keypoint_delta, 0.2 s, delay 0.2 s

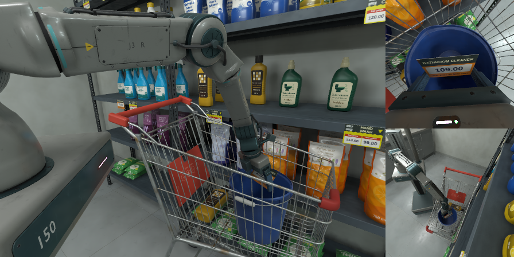R 223 418 695, 27 96 12, 41 -1 -91, 99. Camera 1137, -2 28 96, 100 5 0

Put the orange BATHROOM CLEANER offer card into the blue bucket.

R514541503469507483465508492
